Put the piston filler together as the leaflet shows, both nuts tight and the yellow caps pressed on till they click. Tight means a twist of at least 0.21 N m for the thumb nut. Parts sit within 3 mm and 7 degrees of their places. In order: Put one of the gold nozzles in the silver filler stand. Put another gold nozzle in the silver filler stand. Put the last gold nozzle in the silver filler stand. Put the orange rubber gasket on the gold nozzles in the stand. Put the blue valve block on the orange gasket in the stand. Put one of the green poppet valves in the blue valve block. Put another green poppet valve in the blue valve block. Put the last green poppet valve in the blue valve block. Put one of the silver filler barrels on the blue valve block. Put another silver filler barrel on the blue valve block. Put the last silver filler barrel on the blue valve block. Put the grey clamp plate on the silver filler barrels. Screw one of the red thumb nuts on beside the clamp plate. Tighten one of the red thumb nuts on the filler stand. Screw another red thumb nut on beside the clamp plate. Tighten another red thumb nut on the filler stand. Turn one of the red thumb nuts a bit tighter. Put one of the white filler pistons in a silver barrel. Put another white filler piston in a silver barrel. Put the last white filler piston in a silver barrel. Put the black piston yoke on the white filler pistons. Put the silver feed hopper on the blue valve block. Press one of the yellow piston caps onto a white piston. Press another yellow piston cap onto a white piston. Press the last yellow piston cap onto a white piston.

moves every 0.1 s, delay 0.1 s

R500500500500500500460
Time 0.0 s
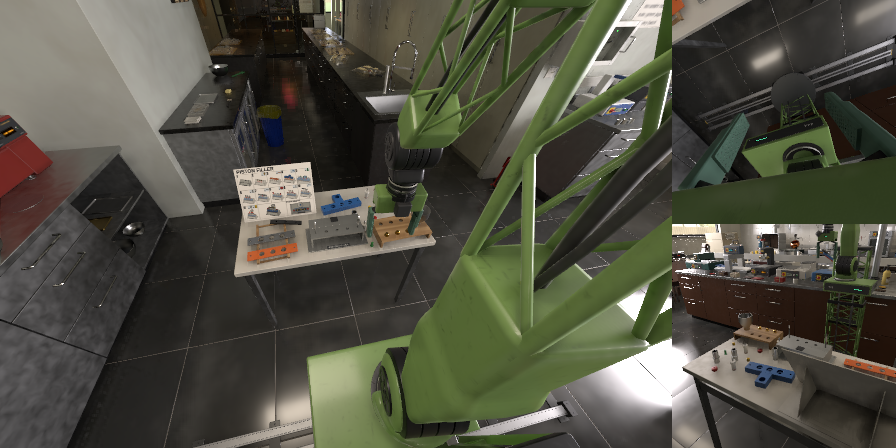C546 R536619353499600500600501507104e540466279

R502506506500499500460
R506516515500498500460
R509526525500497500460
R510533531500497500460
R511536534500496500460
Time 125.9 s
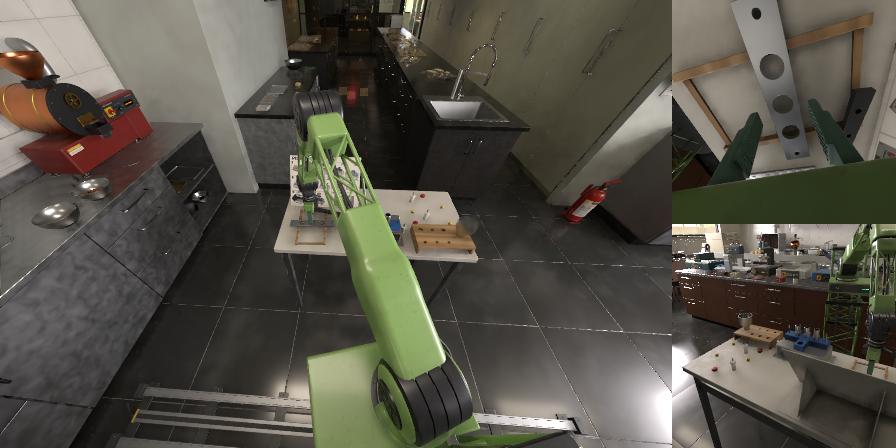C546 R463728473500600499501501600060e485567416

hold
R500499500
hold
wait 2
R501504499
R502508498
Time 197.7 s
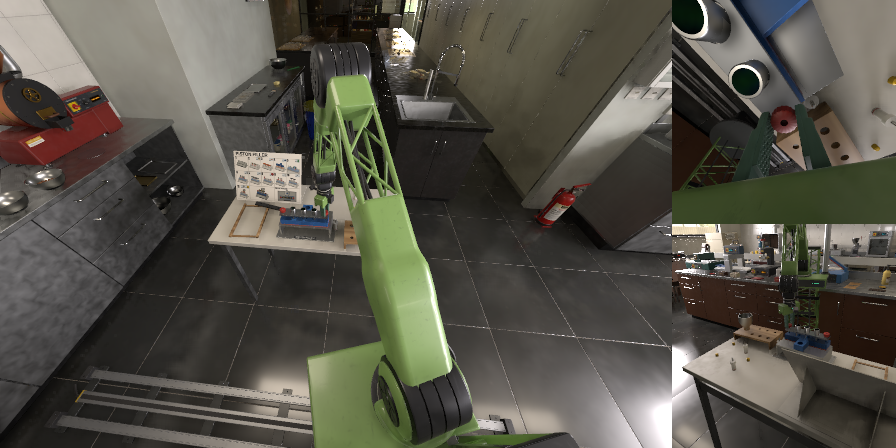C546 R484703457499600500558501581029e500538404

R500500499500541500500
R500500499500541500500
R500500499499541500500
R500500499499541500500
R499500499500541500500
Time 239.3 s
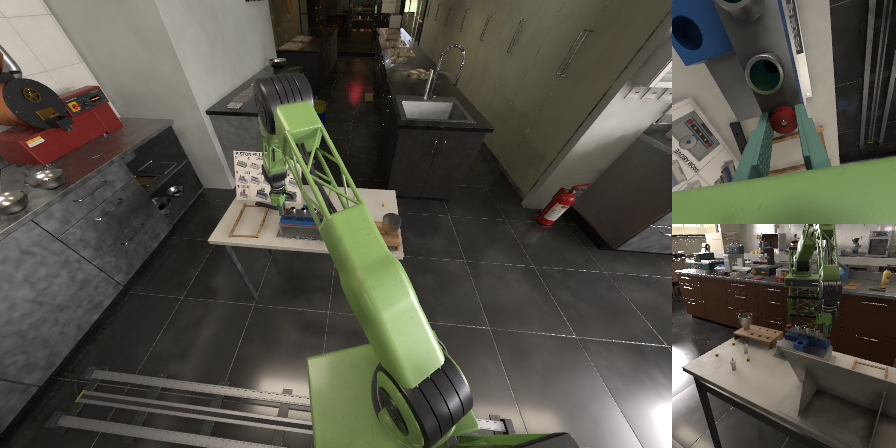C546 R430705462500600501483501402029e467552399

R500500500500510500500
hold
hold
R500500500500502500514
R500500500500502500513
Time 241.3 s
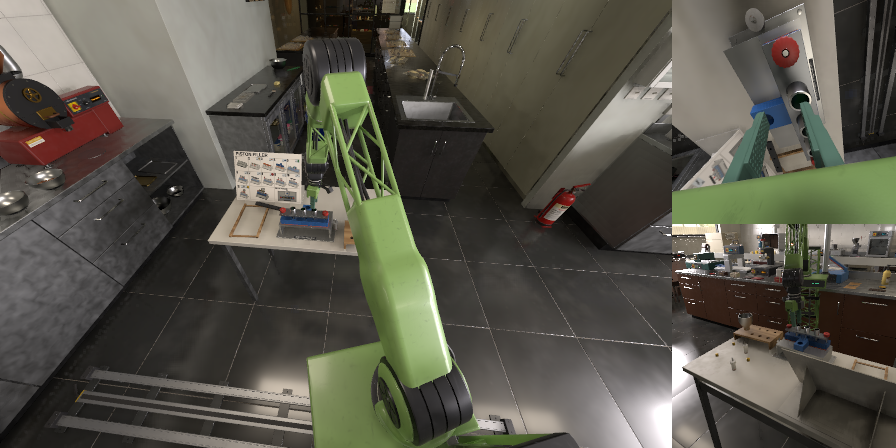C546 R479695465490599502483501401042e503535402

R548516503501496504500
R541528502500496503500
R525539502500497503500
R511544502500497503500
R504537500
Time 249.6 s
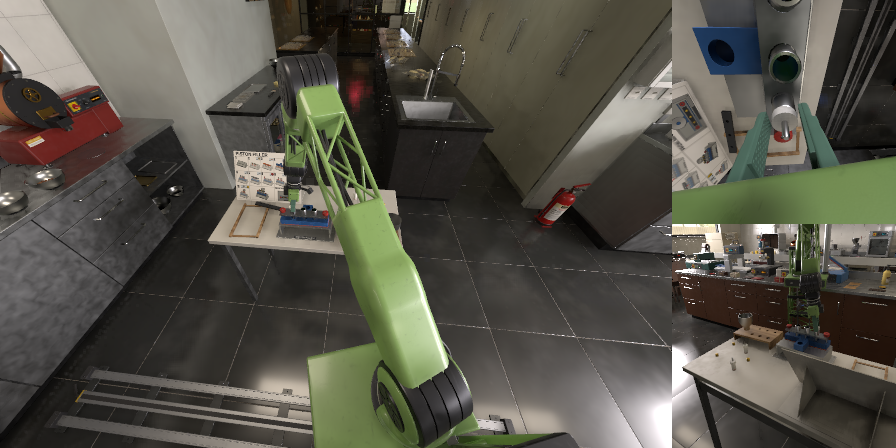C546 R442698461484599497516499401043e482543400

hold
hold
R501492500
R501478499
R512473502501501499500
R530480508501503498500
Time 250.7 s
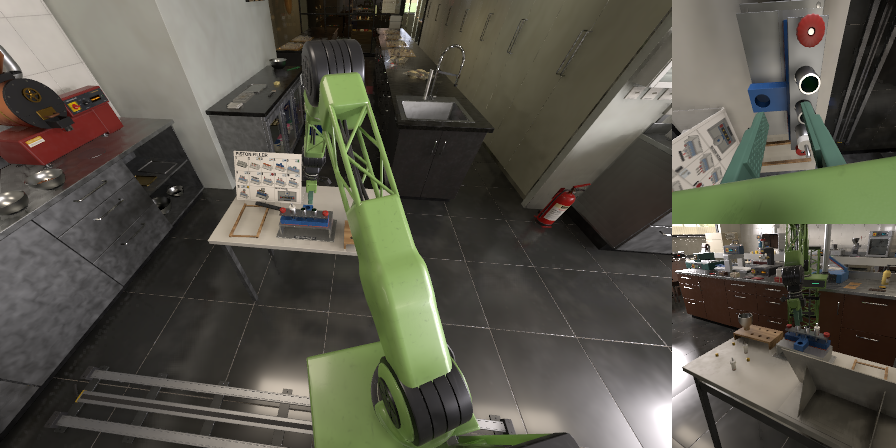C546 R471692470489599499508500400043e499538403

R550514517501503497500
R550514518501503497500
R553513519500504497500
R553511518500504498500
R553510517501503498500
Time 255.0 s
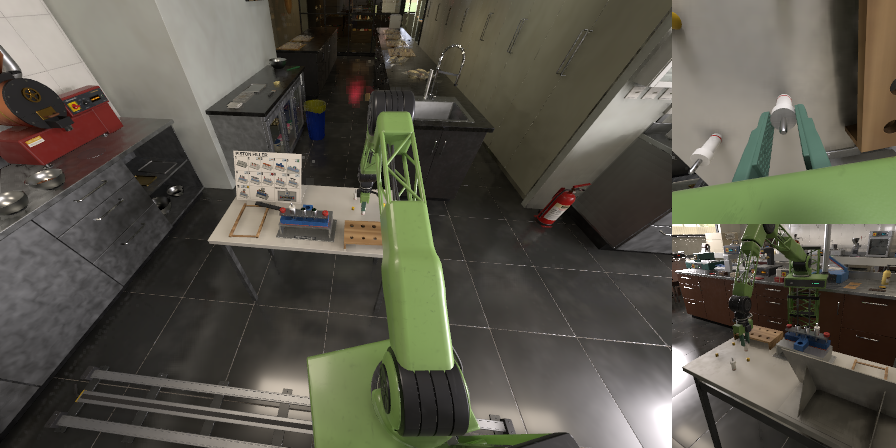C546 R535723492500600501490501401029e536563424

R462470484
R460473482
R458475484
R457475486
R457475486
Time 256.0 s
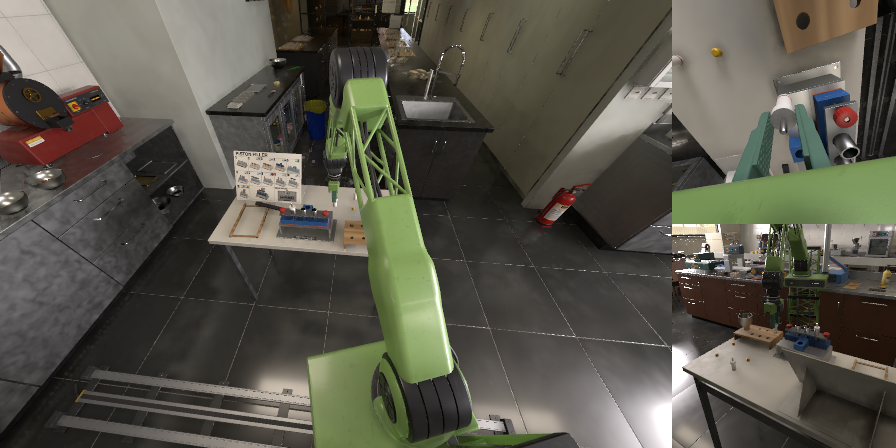C546 R491694475501600501489501401029e506538405

R457476480
R457476482
R457477484
R458480484
R460489485
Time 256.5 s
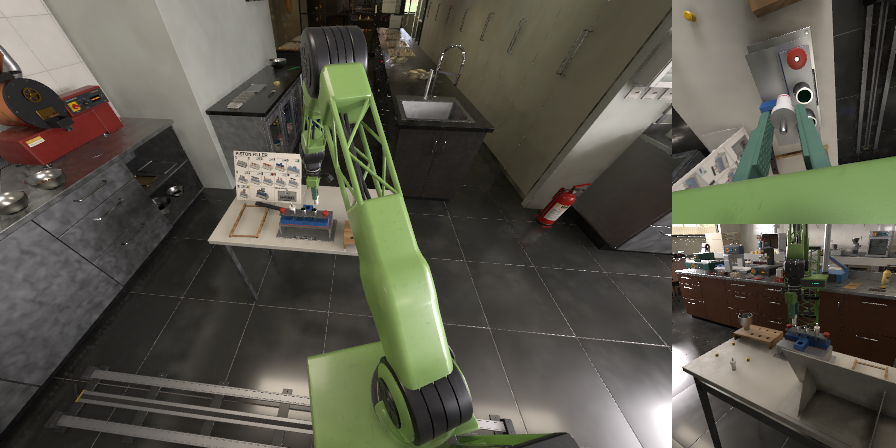C546 R468681465501600501489501401029e493529393

R465500488
R479510493
R493515498
R500511500
hold
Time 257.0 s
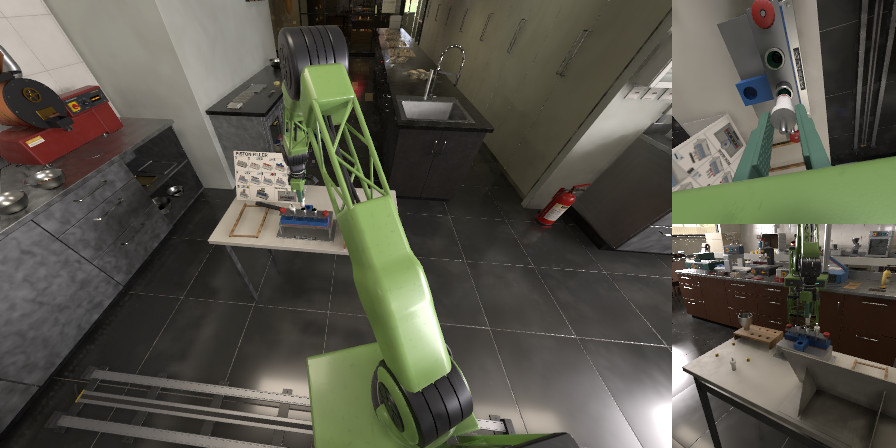C546 R456684460501600501489501401029e486532393

hold
hold
hold
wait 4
R500501499
R500503499
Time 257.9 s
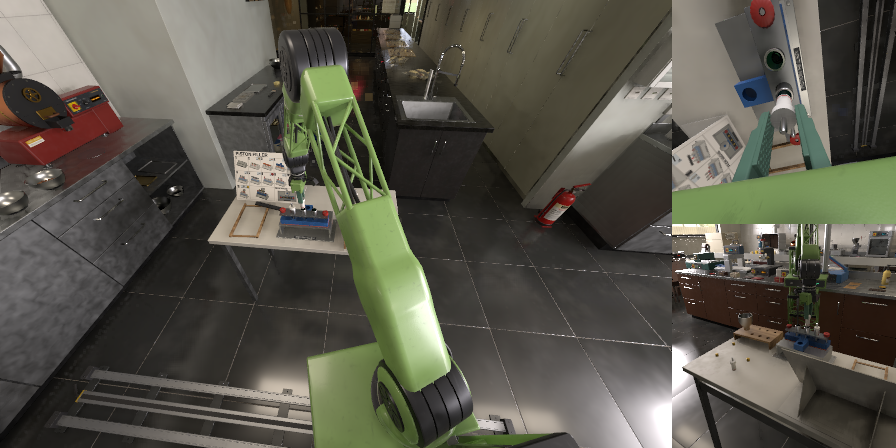C546 R456684460501600501489501401029e486532393

R501505499
R501506499
R501506500
R500506500
R500506500
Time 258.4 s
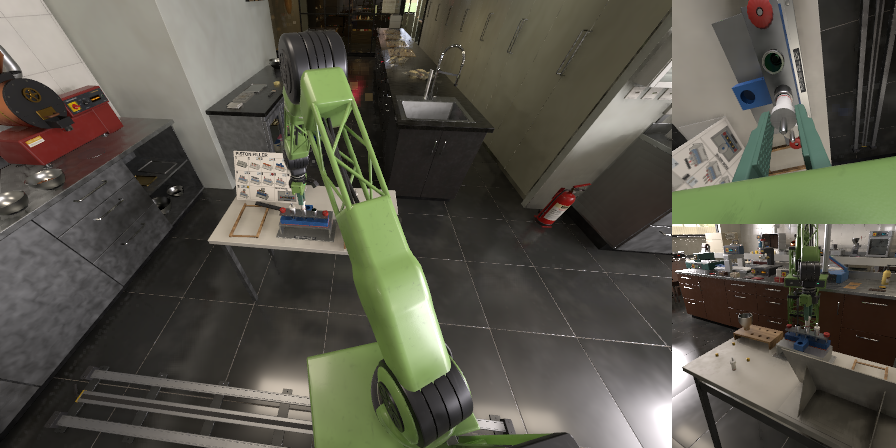C546 R456687460501600501489501401029e486533394

R500504500
hold
hold
R500507499
R500515498
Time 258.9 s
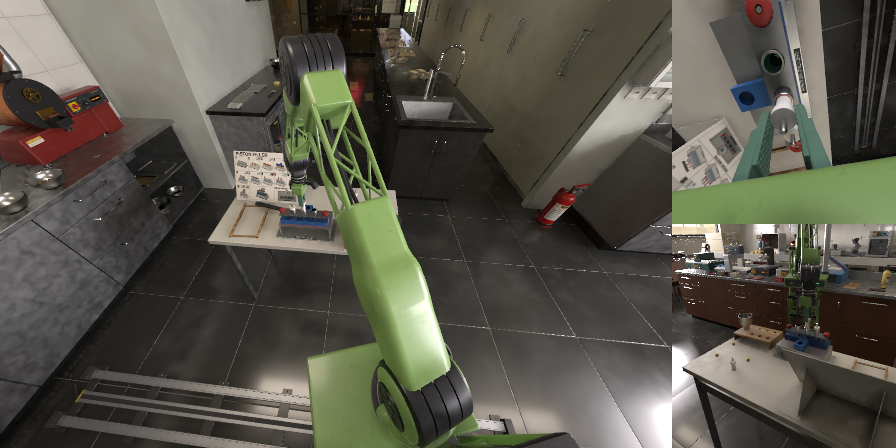C546 R456689460501600501489501401029e485535395

R500518499
R500516499
R501513499
R501510500
R500505500
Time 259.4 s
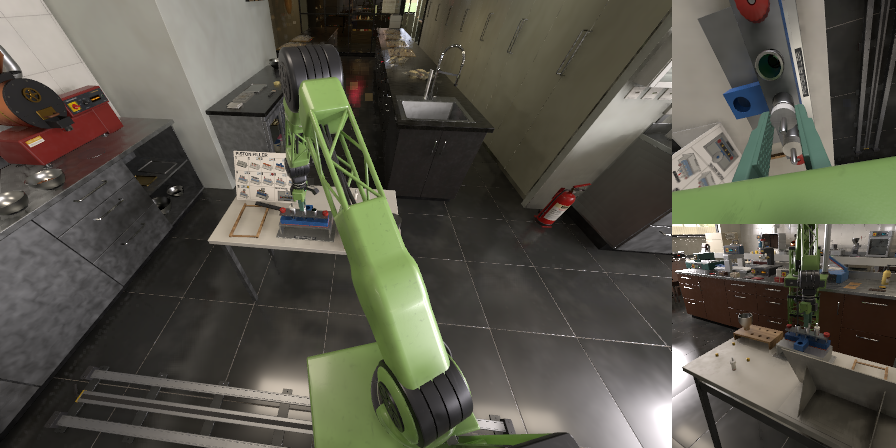C546 R457697460500600501489501401029e484539398

hold
hold
R500501499500500500515
hold
R500501500
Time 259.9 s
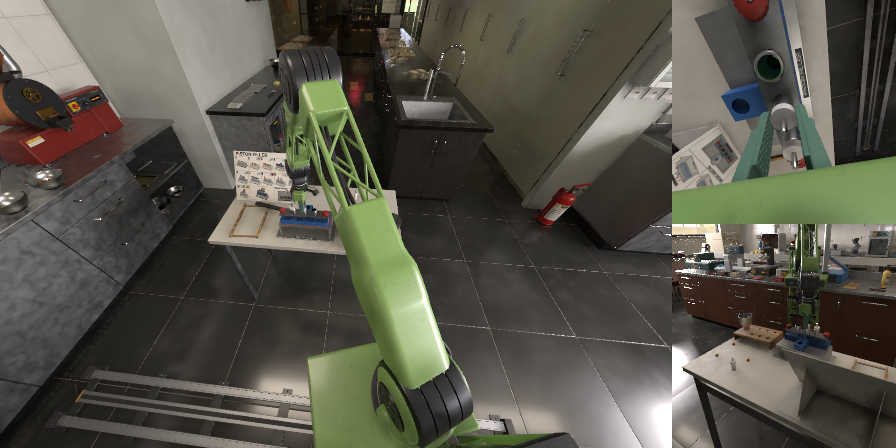C546 R456698459501600501489501401038e483540398

hold
R500498500
R500485500
R502472502
R507461506
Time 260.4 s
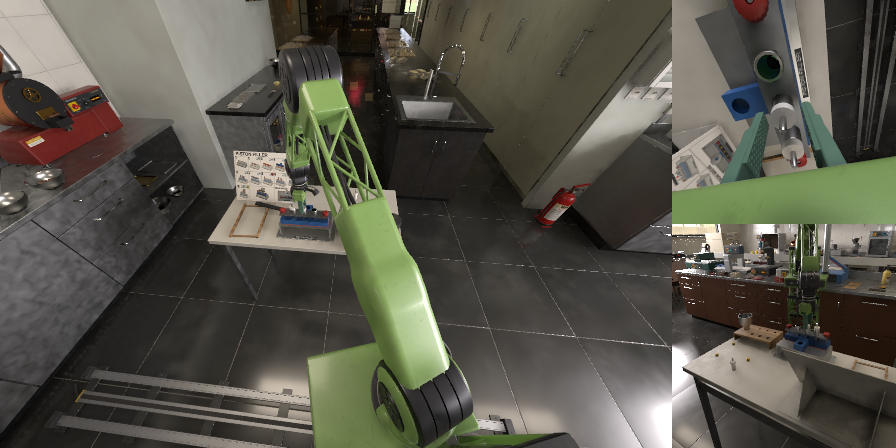C546 R457694460501600501489501401044e485536396

R513460513
R525474523
R535493533
R538508539
R536513539
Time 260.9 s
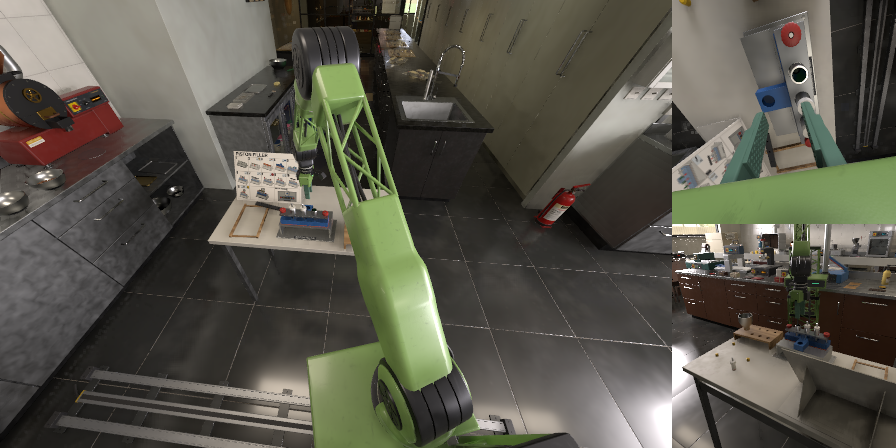C546 R469681471501600501489501401044e496534399

R536515537
R537518537
R537518537
R538516537
R539514538
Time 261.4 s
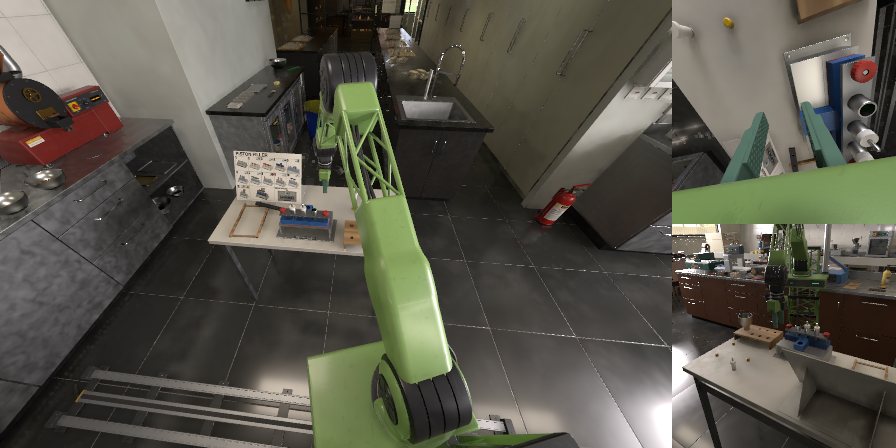C546 R489690492501600500489501401044e509548412

R539514538
R538515538
R538516537
R536515536
R535515535
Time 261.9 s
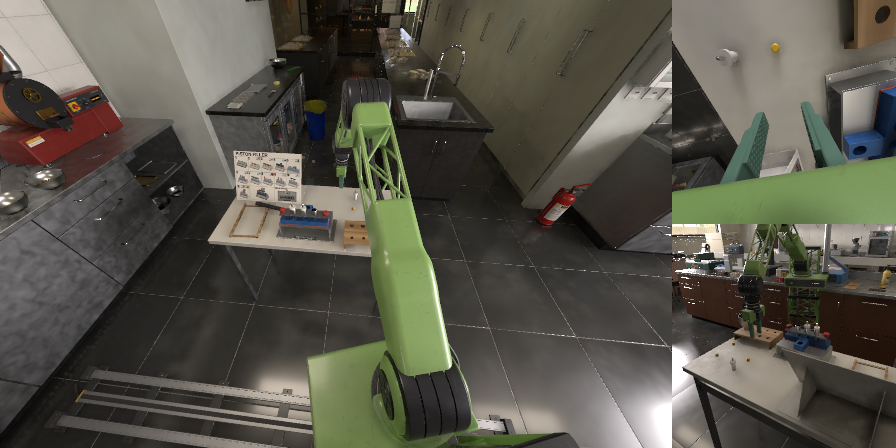C546 R510698513501600500489500401044e522565424

R534516535
R534520535
R529527530
R521533523
R511531513
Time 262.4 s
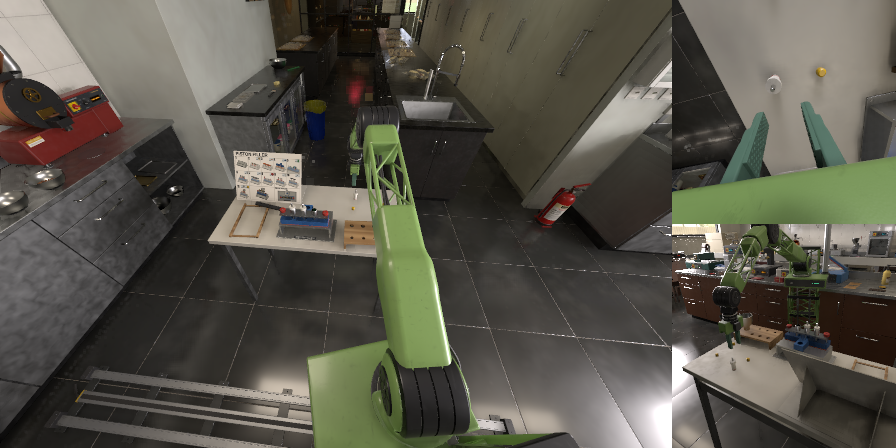C546 R527710530500600500489500401044e532587434

R504524505
R501512500
hold
hold
hold
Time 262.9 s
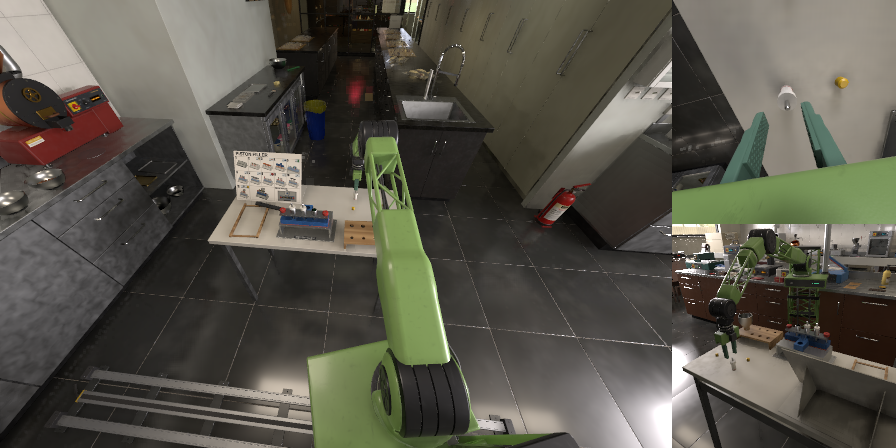C546 R529718533501600501489501401044e533592435

hold
R499504498
R499508496
R500517497
R501523499
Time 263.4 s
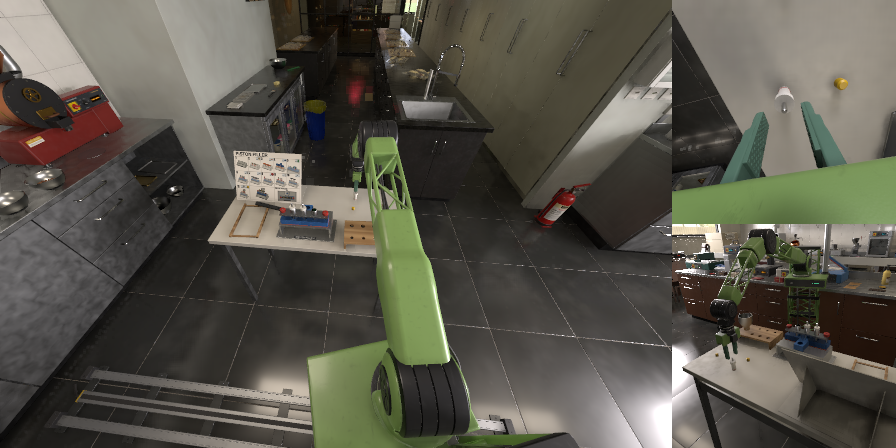C546 R529722532501600501489501401044e533593436

R500525499
R499521499
R499511500
hold
hold
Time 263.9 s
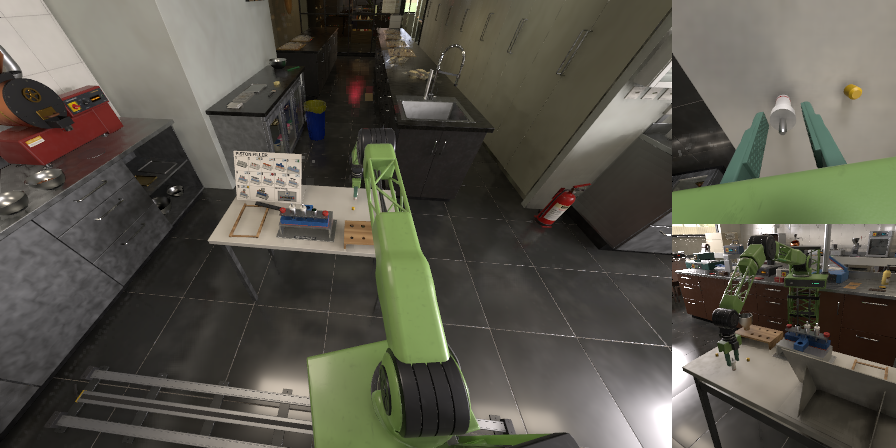C546 R528730531501600501489501401044e533599437

hold
hold
R500500500500500500473
hold
hold
hold
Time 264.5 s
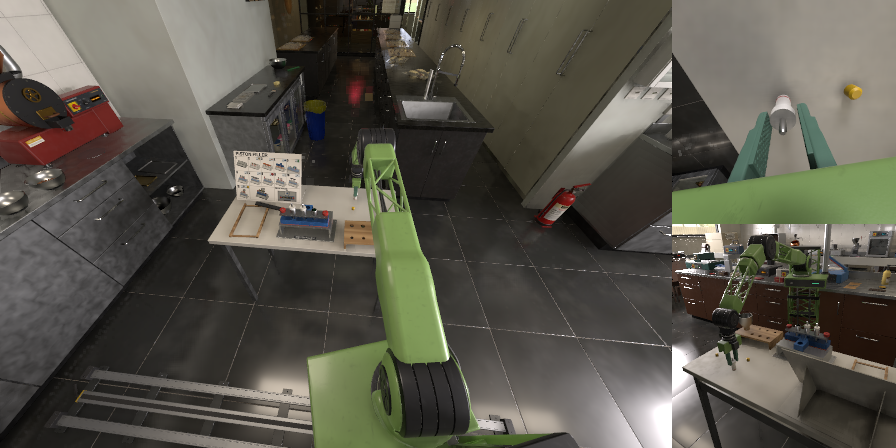C546 R528730531501600501489501401030e533599437

hold
hold
R500498499
R498487497
R494474493
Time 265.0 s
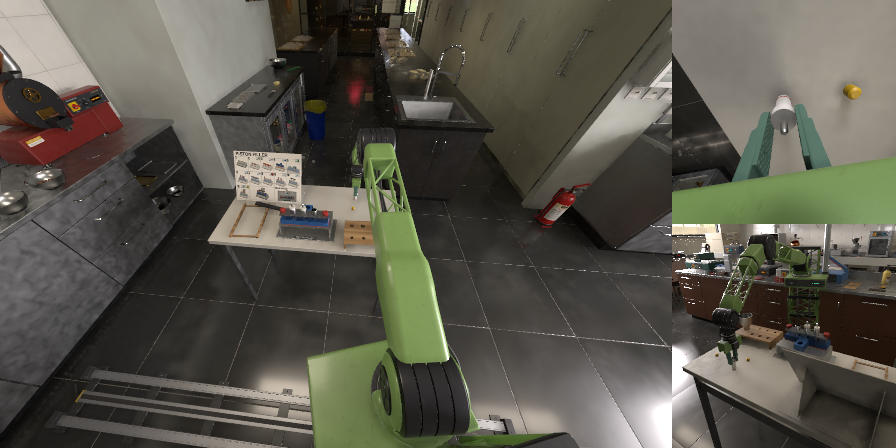C546 R528728530501600501489501401028e533597436

R486467484
R479467474
R474471466
R472474462
R471477461
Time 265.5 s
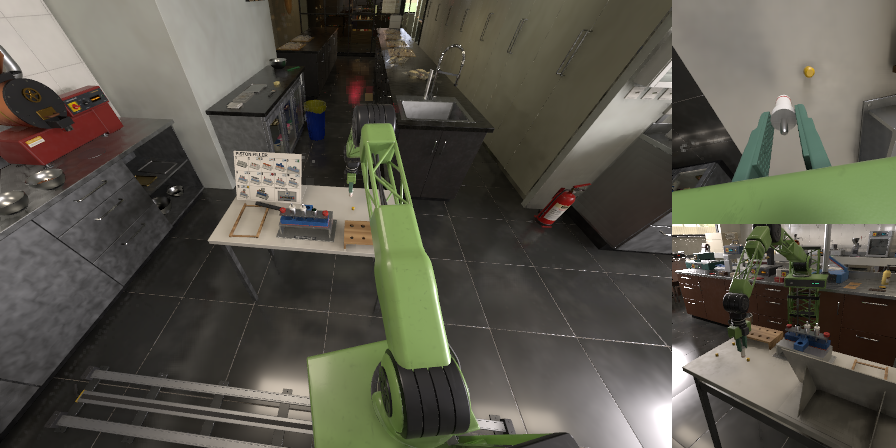C546 R517712516501600502489502401028e525573428

R471476461
R469474462
R469473464
R469474465
R471474464
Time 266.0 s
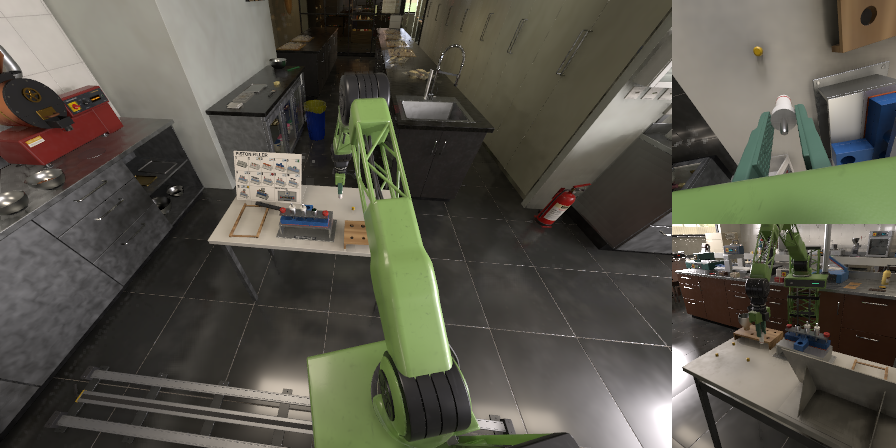C546 R501699496501600502489502401028e515552416

R471474464
R470474464
R469476463
R469477461
R471477460
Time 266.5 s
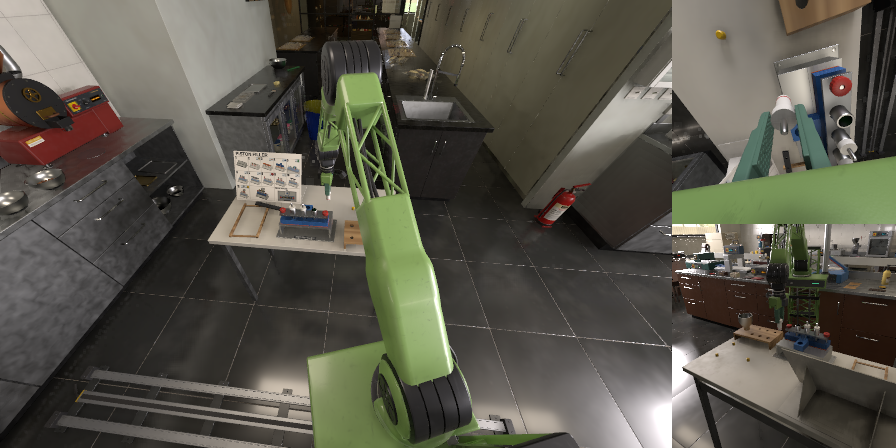C546 R484685475501600502489502401028e504534402

R472480461
R473489464
R475500470
R484511482
R494516493
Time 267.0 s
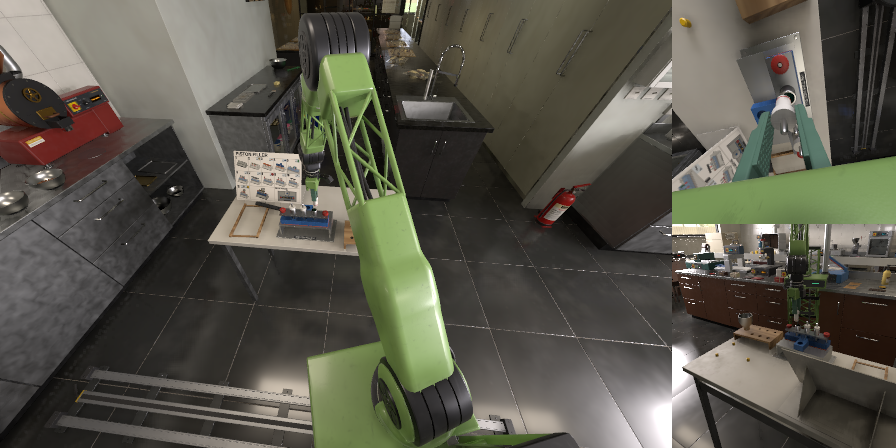C546 R472682458501600501489501401028e496526392

R499512499
R499505500
hold
hold
hold
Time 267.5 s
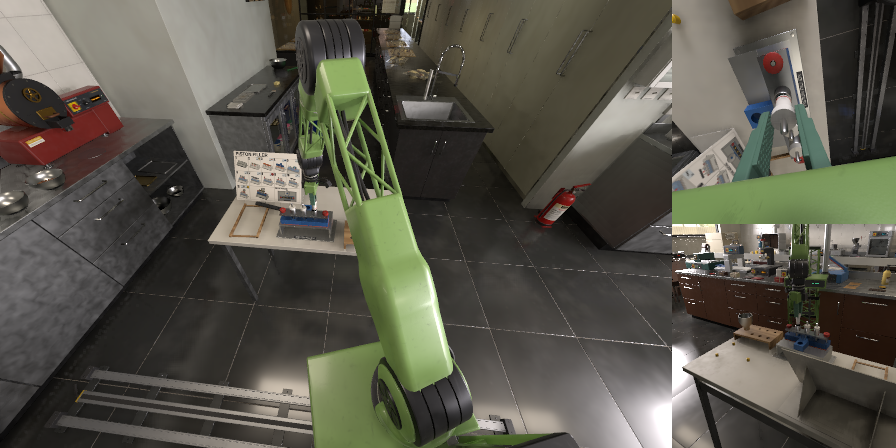C546 R471685458501600501489501401028e495528393

hold
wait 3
R499501501499500500500
R498502502
R497504502498500499500
R498505501
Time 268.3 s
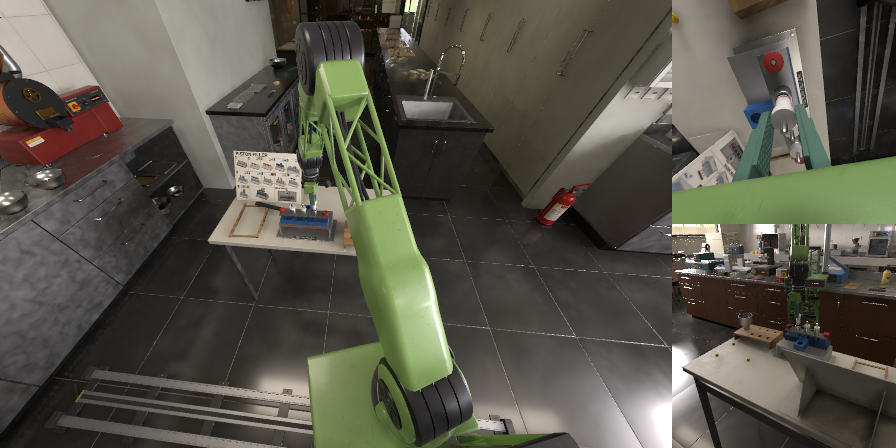C546 R470686458501600499489499401028e494530395

R499506501500500500500
R500505501
R500505500
R500505501
hold
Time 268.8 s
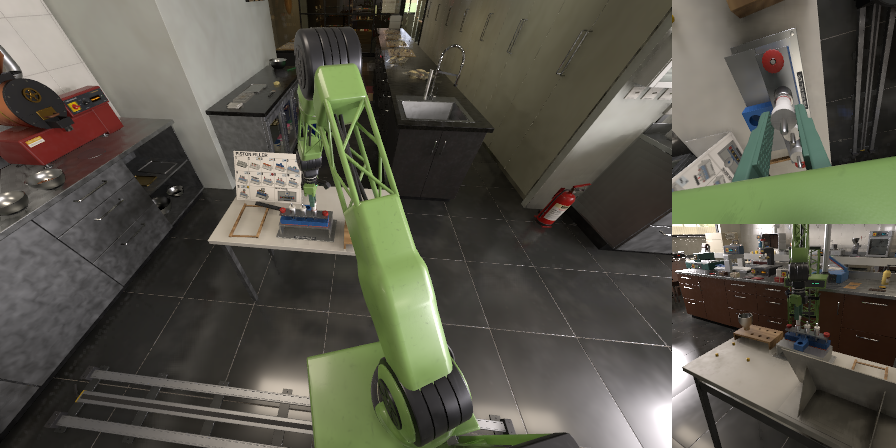C546 R470689458502600499489499401028e493532396

hold
R498508501
R498516501
R498519502
R498515502
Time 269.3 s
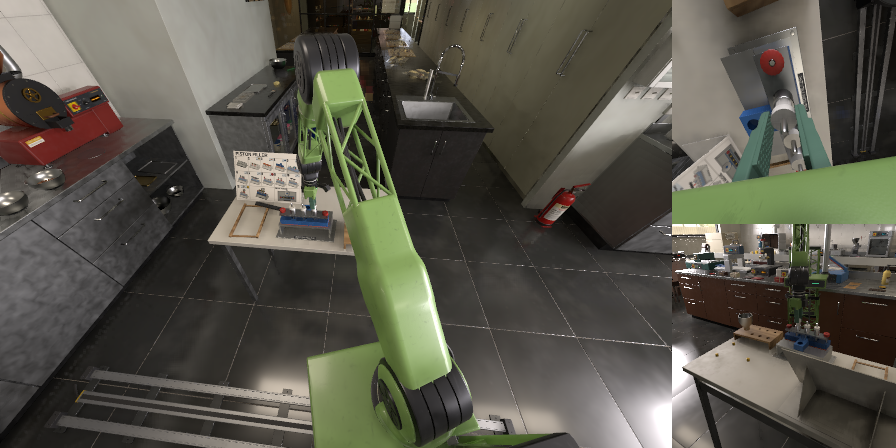C546 R470695459502600498489499401028e492535399

R498512502
R498511502
hold
R497502503
hold
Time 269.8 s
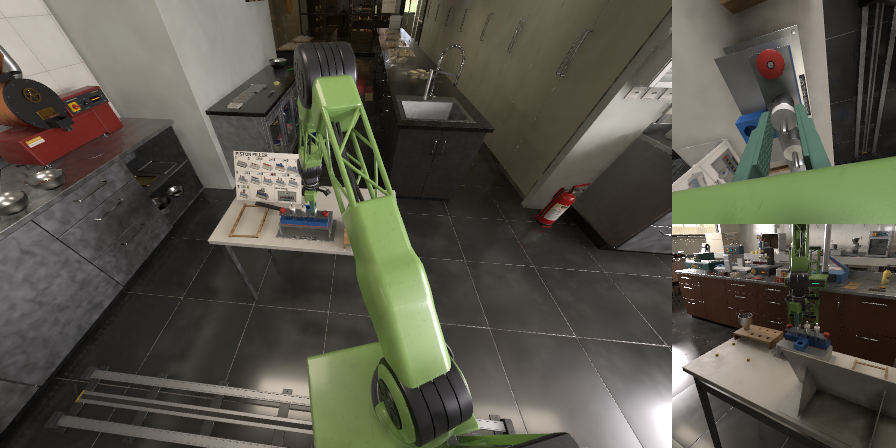C546 R470698459502600498489499401028e491538401

hold
R497501502
R497500502
hold
hold
R500500500500500500500
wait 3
R500500500
hold
hold
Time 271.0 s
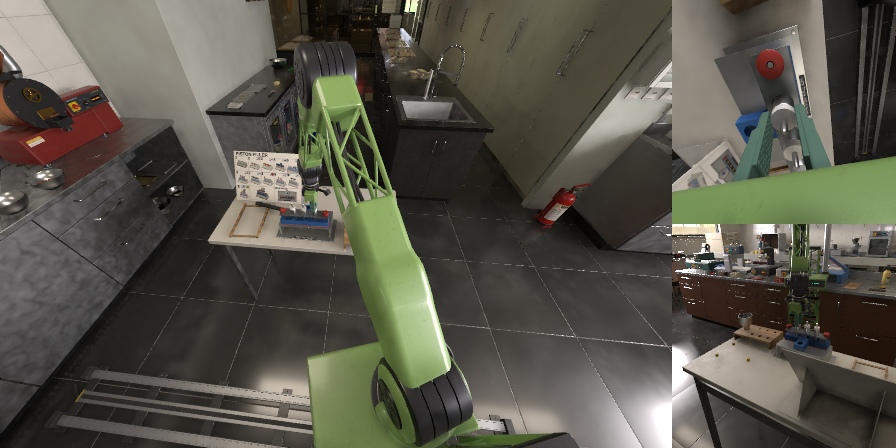C546 R470698458502600499489499401028e492538400

hold
R500500500500500500515
R500500500500500500509
hold
hold
R500497500
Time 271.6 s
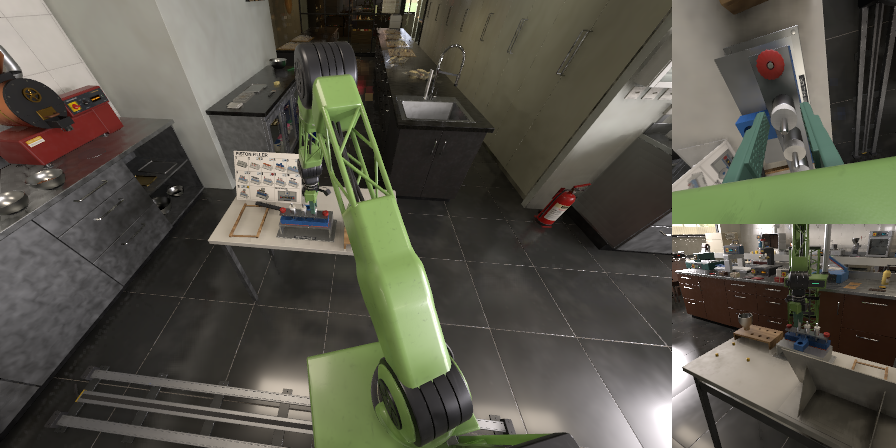C546 R470698458502600499489499401038e492538400

R499484501501500501500
R496471504
R486469512500501500500
R473478521500502500500
R463497527500502500500
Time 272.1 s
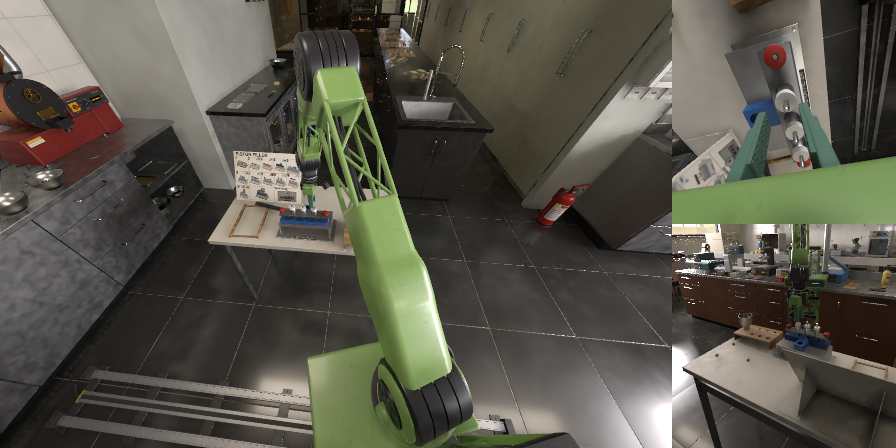C546 R466687462501600499488500401038e491533396

R459512529500502500500
R458521531
R459521532501501500500
R458521531501502501500
R457523531
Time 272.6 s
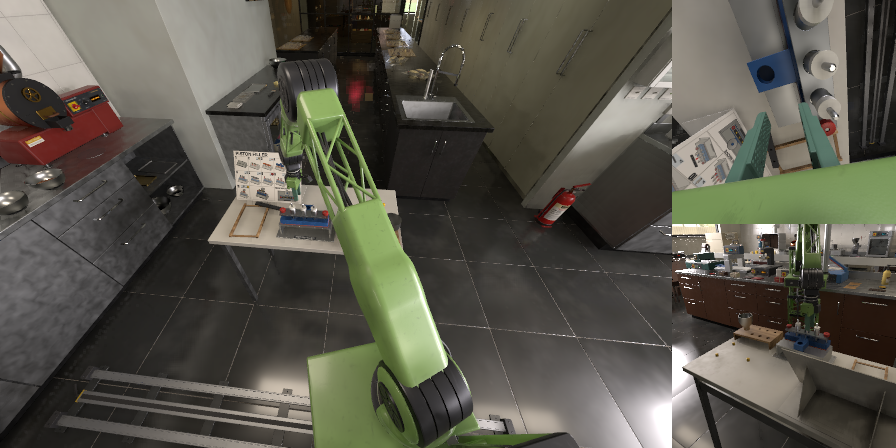C546 R444693478501600499485500401038e477552404

R458524531501501500500
R458522530501501500500
R458522530501501501500
R458524531501502501500
R459525530
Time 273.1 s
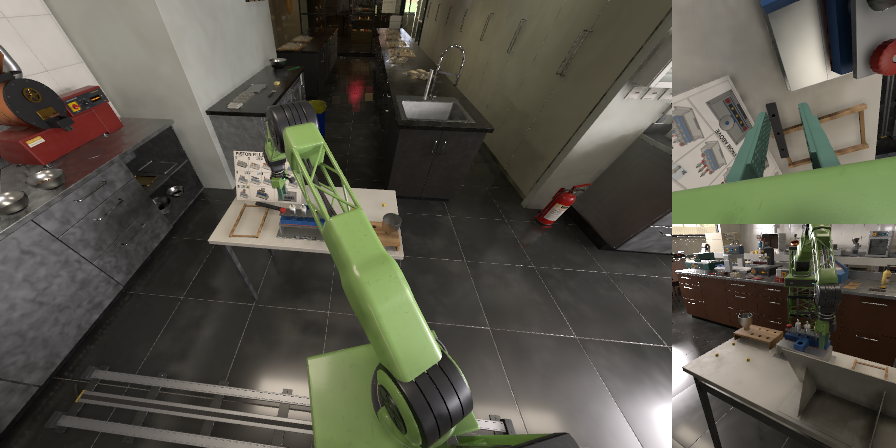C546 R421705495501600499483500401038e464580412

R461527529501501500500
R467531526501501500500
R474534521501502501500
R487531513501501501500
R497524505
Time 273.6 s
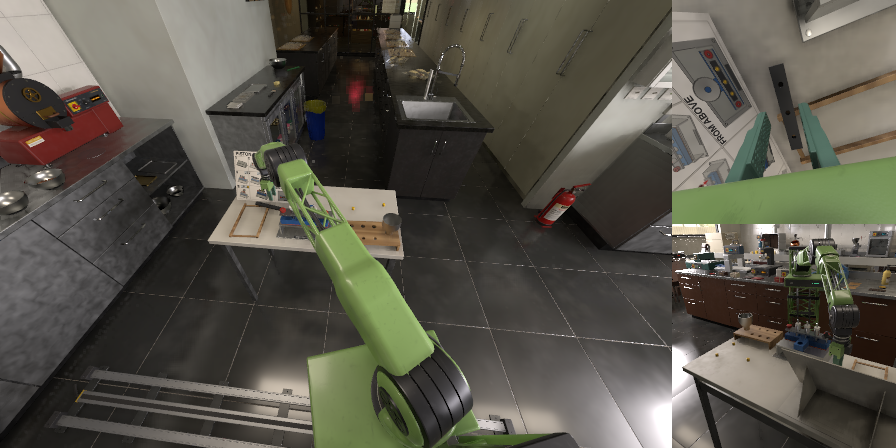C546 R403721508501600500480500402038e456612417

R500512501
hold
hold
hold
hold
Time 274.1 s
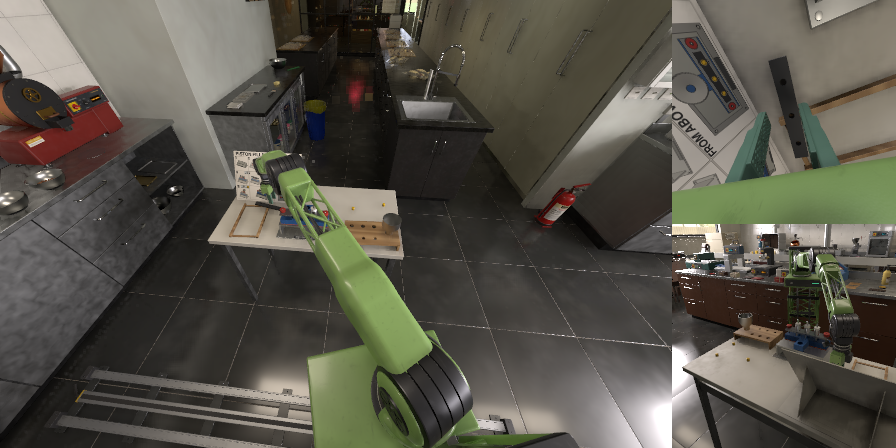C546 R403726508501600500480501402038e455615417

R499503497
R497506494
R497512495
R499518498
R500522499
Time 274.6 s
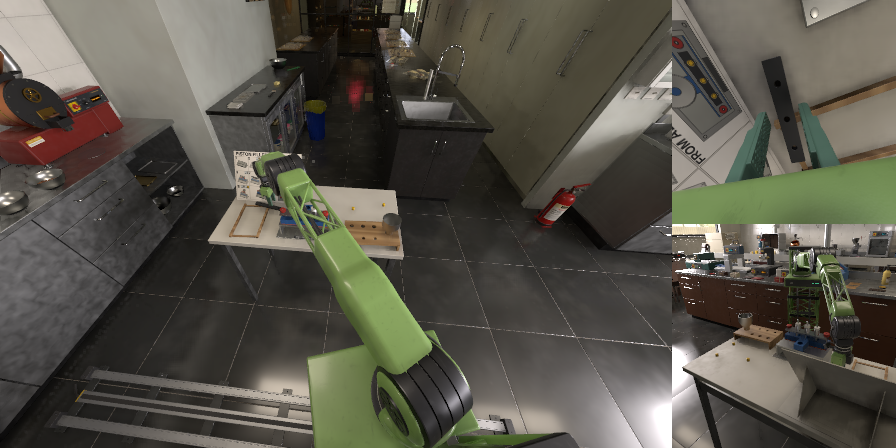C546 R402731507501600500480501402038e454617417

R499521500
R499518500
R501516500
R501509499
hold
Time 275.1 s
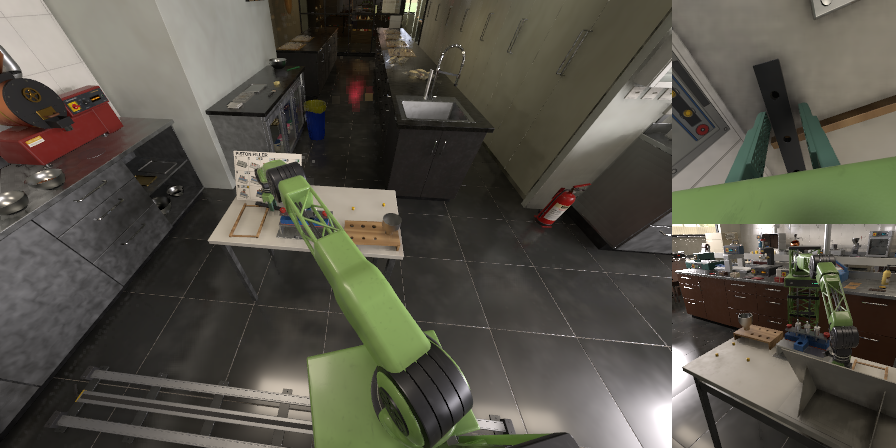C546 R402740506501600500480501402038e454624418

R500499500
hold
hold
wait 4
R499500500
hold
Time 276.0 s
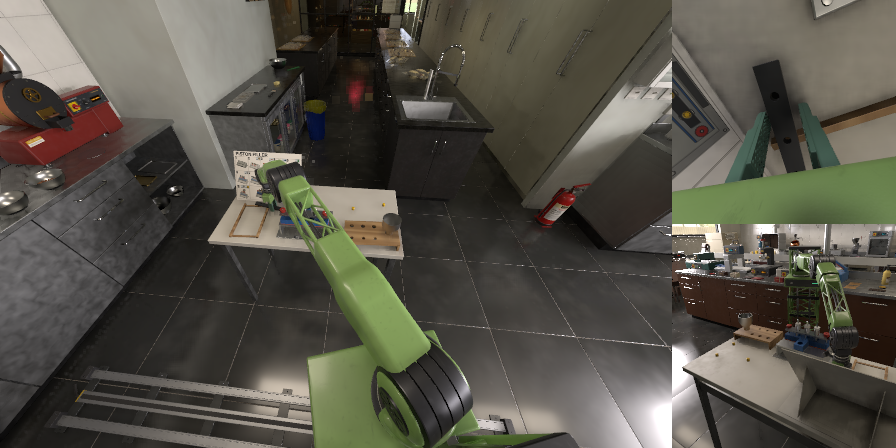C546 R402740506501600500480501402038e454624418

hold
hold
R500500500500501500475
hold
hold
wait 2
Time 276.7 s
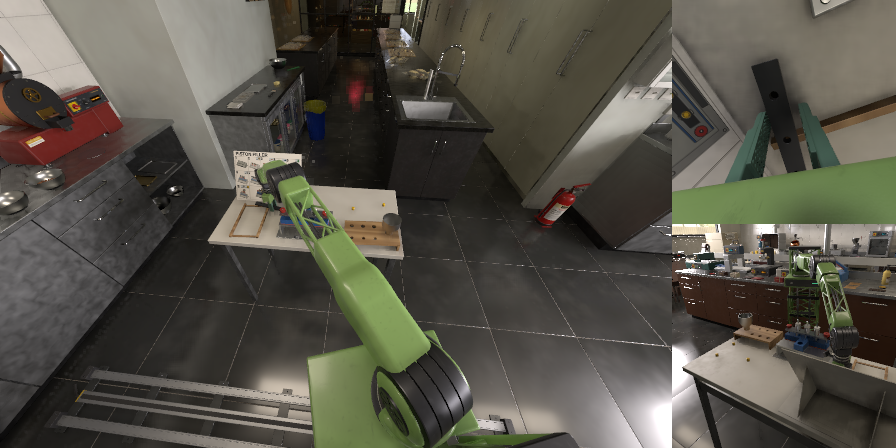C546 R402740506501600500479501402038e454624418

hold
hold
hold
hold
hold
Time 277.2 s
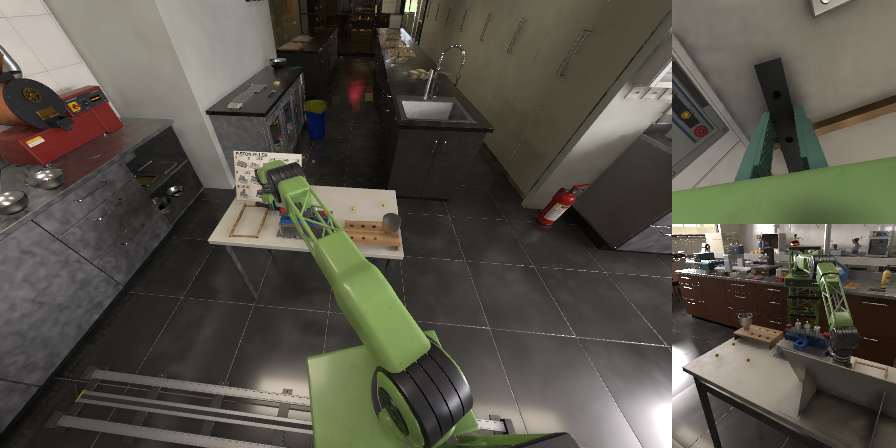C546 R402740506501600500479501402025e454624418

R501492499
R502478498500499499500
R508465493
R516460486500499498500
R525459480500499498500
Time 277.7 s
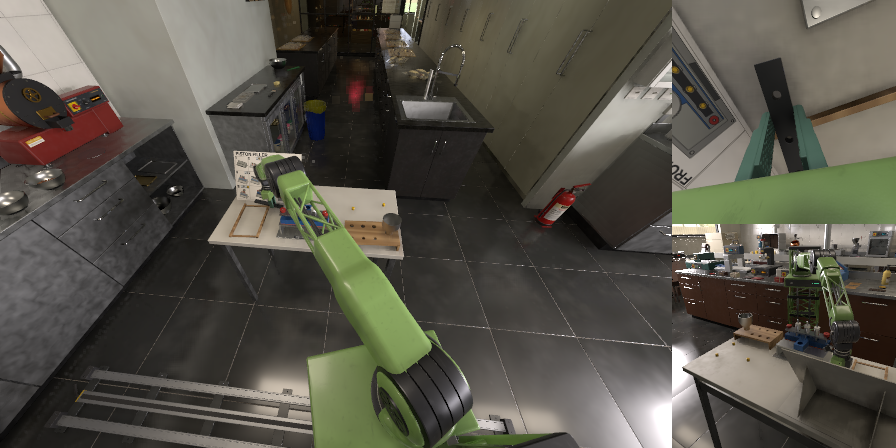C546 R404729504502600501480501402025e456607416

R530462476499498497500
R535466475
R538470474499499497500
R539471473499499497500
R537473472499498497500
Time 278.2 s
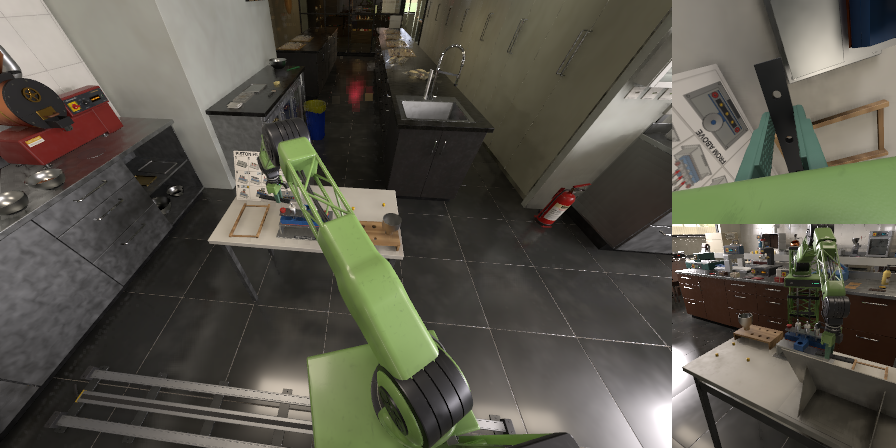C546 R422711491506600501483502401025e464574410

R536473471499498497500
R537472470499499497500
R537470470499499497500
R536468470
R535468471499499497500
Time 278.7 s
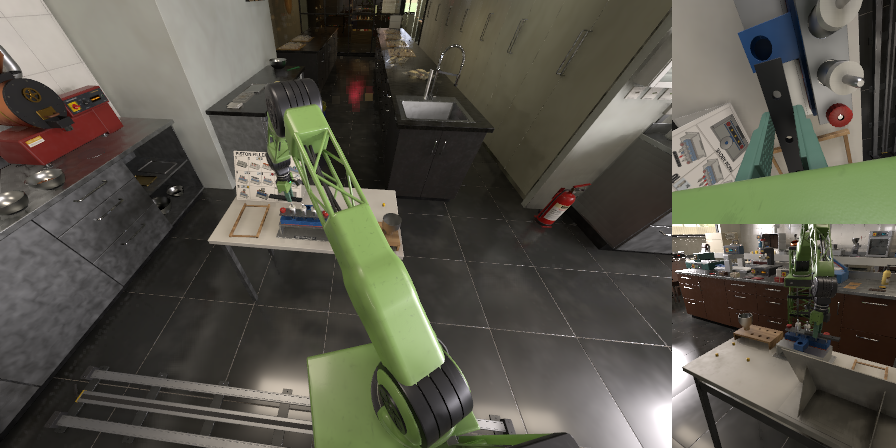C546 R442695475510599501486502401025e475548400

R535470471498498497500
R535478473498498497500
R534488475499499497500
R526501482499499497500
R513513492
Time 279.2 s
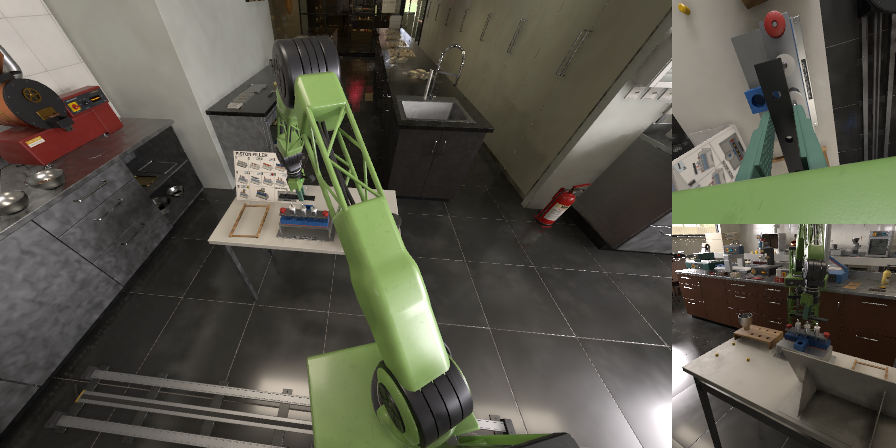C546 R461684461515599500488501401025e483533393

R504515499
hold
hold
hold
R500501500
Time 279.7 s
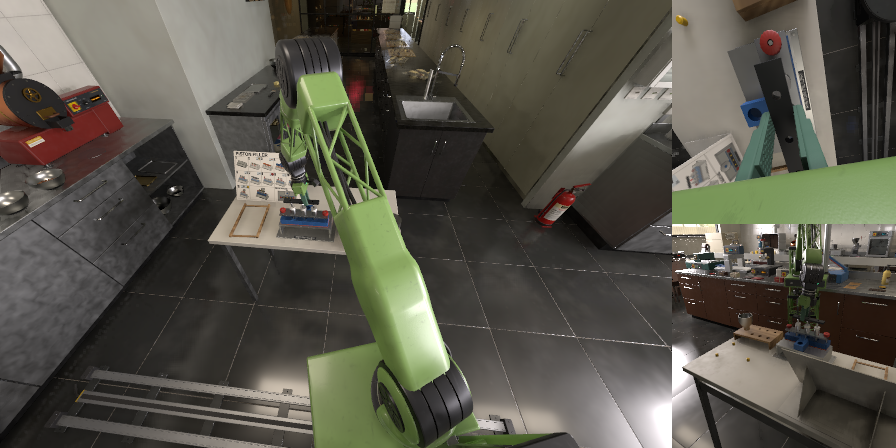C546 R463688460516599499489501401025e483535395

hold
hold
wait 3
R501501500501499500500
R503503499501499501500
R503503499500499501500
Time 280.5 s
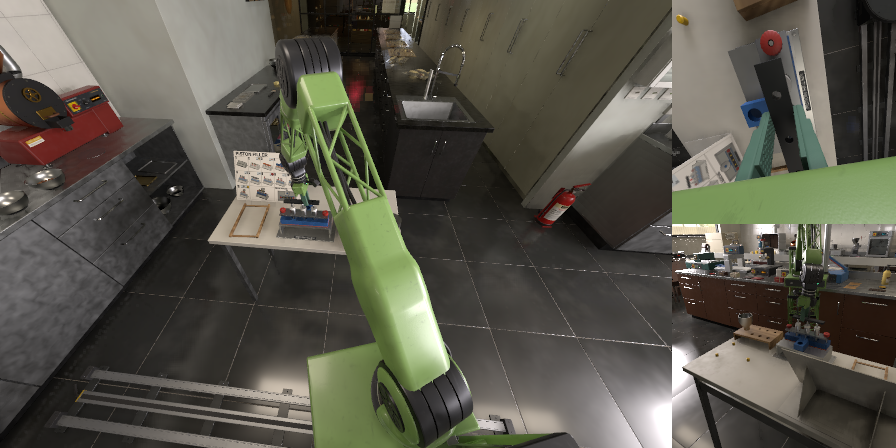C546 R463689460516599500490502401025e484535395

R503504499500499501500
R501505500
R500506500
R500506500
R500506500
